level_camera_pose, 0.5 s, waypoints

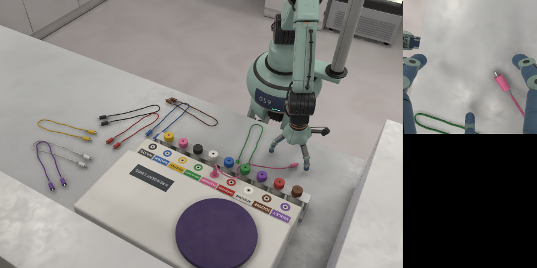R 334 996 934, 11 98 14, -60 18 -78, 139, tips 0 -78 146, 67 39 147, -67 39 147. Base. Camera 1027, 1 70 71, 100 -1 0
R584749483511598514440518422139t500500500i500500500m500500500 B500500500

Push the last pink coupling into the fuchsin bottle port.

R582741478527593523433536435099t500517501i481489500m521488500
